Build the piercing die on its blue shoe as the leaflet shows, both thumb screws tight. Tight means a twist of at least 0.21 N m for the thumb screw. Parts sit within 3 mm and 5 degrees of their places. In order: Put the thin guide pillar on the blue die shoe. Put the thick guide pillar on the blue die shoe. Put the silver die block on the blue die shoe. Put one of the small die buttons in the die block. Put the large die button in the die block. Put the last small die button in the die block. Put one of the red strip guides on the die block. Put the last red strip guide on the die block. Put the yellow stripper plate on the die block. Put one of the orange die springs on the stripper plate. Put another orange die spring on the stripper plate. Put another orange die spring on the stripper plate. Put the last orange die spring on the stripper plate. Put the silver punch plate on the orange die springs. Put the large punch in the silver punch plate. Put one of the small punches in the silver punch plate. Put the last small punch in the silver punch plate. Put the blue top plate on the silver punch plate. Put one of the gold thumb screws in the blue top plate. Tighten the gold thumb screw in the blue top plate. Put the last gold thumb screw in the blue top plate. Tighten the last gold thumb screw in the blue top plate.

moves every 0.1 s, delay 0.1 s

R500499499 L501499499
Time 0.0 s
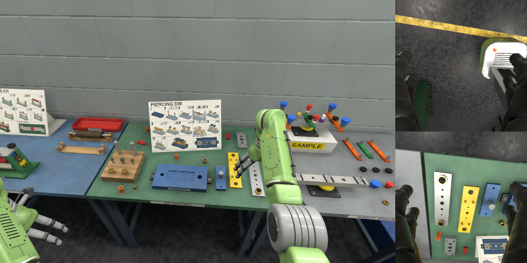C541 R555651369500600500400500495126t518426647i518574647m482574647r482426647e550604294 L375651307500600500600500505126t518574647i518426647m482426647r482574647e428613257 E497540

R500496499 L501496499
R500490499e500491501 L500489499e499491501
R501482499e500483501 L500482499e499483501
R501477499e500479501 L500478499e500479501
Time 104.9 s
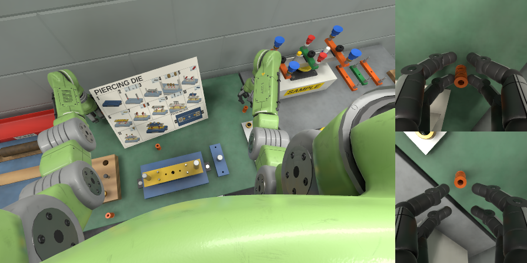C568 R557689371500600501410500544029t518477647i518522646m482522646r482477647e547626293 L378697355500600500444500583009t518513646i518488647m482483647r482517647e415611290 E487567

Lt500496501i500505500
Lt500496500i500505500
Lt500495500i500505500r500500501
Lt500499499i500502499m500502499r500498499
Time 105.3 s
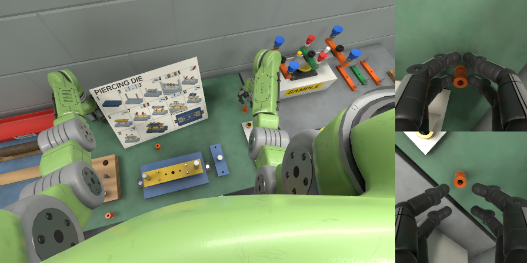C568 R557689370500600500410500544029t518477647i518522646m482522646r482477647e547626293 L378697355500600500444500583000t518508647i518493647m482482647r482517646e415611290 E487567

Lt500496498i500506497m500507498r500493498
Lt500498498i500504497m500505498r500495498
L500497499m500505499
L500494498t500498499m500504499
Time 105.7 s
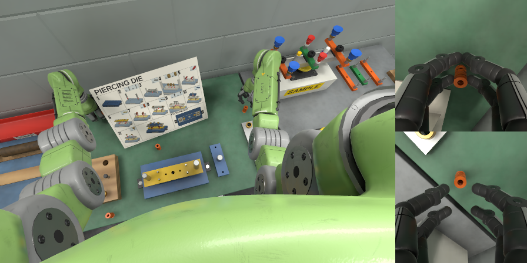C568 R557689370500600501410500544029t518477647i518522646m482522646r482477647e547626293 L378697355500600500444500583000t518507646i518494646m482483646r482516646e415611290 E487567

L501488493i500503499
L503483485
L505477474
L509475463
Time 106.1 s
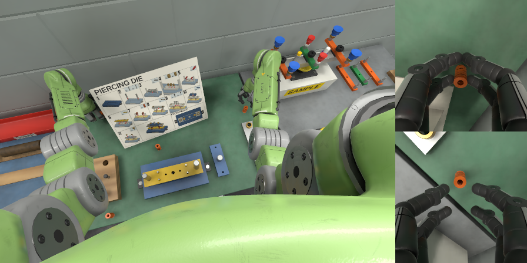C568 R557689370500600500410500544029t518477647i518522646m482522646r482477647e547626293 L379692350500600500444500583000t518507646i518494646m482483646r482516646e418615282 E487567

L513474457
L517473456
L523472459
L529472463
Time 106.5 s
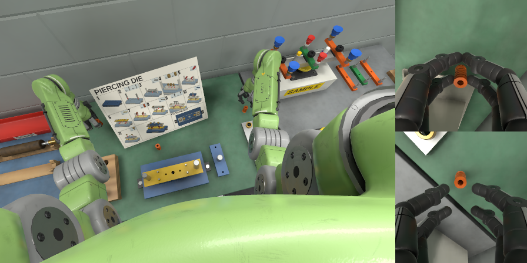C568 R557688371500600500410500544029t518477647i518522646m482522646r482477647e547626294 L385680334499600501444498583000t518507646i518494646m482483646r482516646e428620265 E487567

L535472469
L539474474
L545481479
L550489483
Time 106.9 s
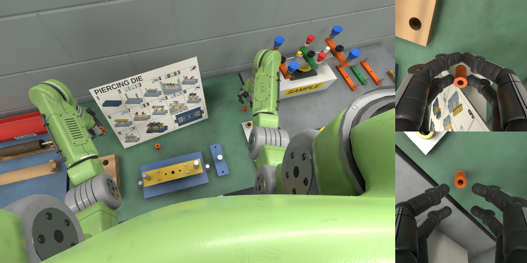C568 R557689371500600500410500544029t518477647i518522646m482522646r482477647e547626294 L400669321499600501444498583000t518507646i518494646m482483646r482516646e438620252 E487567

L553496487
L554501491
L554503494
L555503495
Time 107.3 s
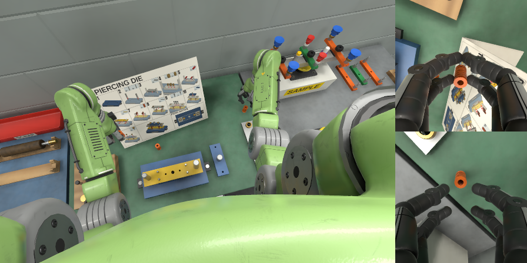C568 R557689371500600500410500544029t518477647i518522646m482522646r482477647e546626294 L422667317499600501444499583000t518507646i518494646m482483646r482516646e444621243 E487567

L556503495
L555503494
L555504492
L554504489
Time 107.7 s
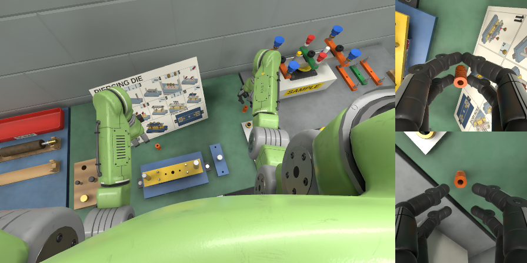C568 R557689371500600500410500544029t518477647i518522646m482522646r482477647e546626294 L446669315499600500444499583000t518507646i518494646m482483646r482516646e446623239 E487567

L553503484
L550503478
L546504470
L540505464
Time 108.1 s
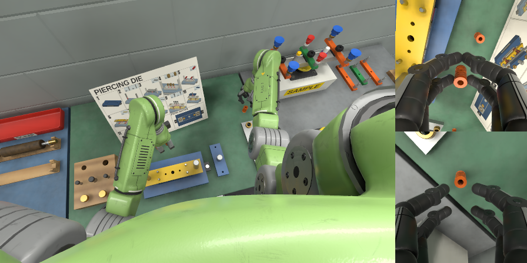C568 R557689371500600500410500544029t518477647i518522646m482522646r482477647e546626294 L468670308499600500444499583000t518507646i518494646m482483646r482516646e445626235 E487567

L530508462
L521511466
L513512475
L507511484
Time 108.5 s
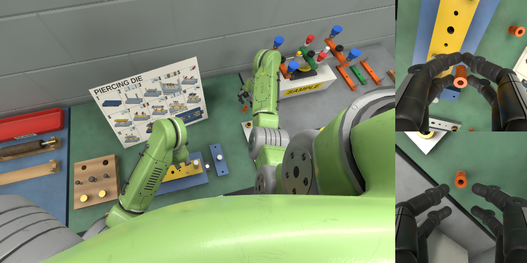C568 R557689371500600501410500544029t518477647i518522646m482522646r482477647e546626294 L479674294499600501444499583000t518507646i518494646m482483646r482516646e441628229 E487567

L503507492
hold
hold
hold
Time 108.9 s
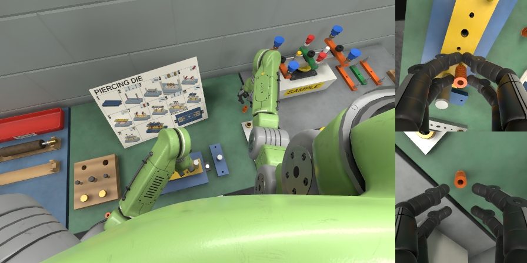C568 R557689371500600500410500544029t518477647i518522646m482522646r482477647e546626294 L481676291500600500444500583000t518507646i518494646m482483646r482516646e440629227 E487567

hold
hold
L498500498
hold
L499499499
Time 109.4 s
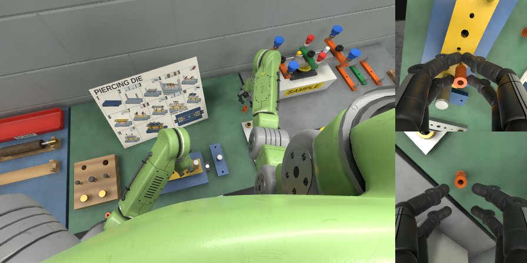C568 R557689371500600500410500544029t518477647i518522646m482522646r482477647e546626294 L481676291500600500444500583000t518507646i518494646m482483646r482516646e440629227 E487567

hold
hold
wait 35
L500501499499500499500
L500503499
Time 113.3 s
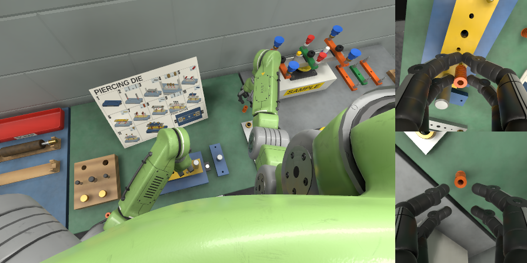C568 R557689371500600500410500544029t518477647i518522646m482522646r482477647e546626294 L481676291500600500444500583000t518507646i518494646m482483646r482516646e440629227 E487567

L500504499
L500503499
L500503499
L499503499
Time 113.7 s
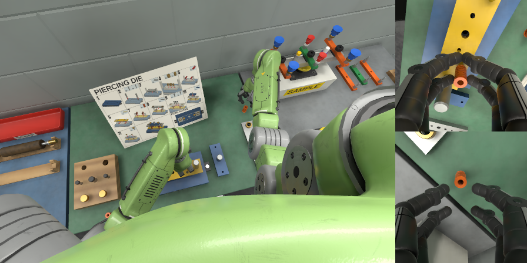C568 R557689371500600500410500544029t518477647i518522646m482522646r482477647e546626294 L481678291501600499444501583000t518507646i518494646m482483646r482516646e440629227 E487567

L499503499
L500503499
L500502499
hold
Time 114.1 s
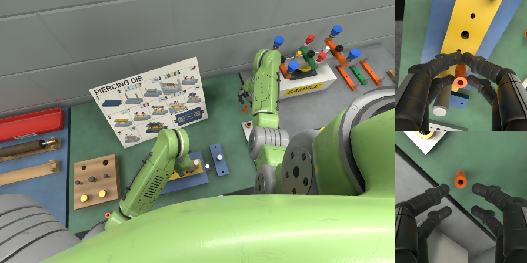C568 R557689371500600501410500544029t518477647i518522646m482522646r482477647e546626294 L481679291501600499444501583000t518507646i518494646m482483646r482516646e440630227 E487567

hold
hold
hold
hold
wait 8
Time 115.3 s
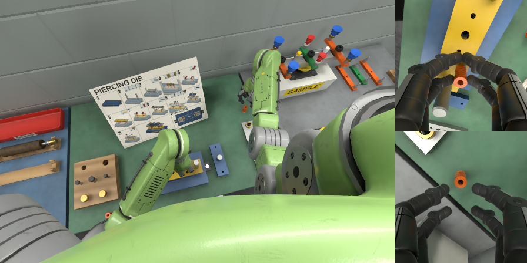C568 R557689371500600500410500544029t518477647i518522646m482522646r482477647e546626294 L481679291501600499444501583000t518507646i518494646m482483646r482516646e440630227 E487567

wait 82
R500507499 L500502499
R500514498 L500505499
R499518498 Lt500502500i500498499m500502499r500498499
R499517499500500500500t500503500i500498500m500498500r500503500 Lt500509501i500490501m500498500r500503500
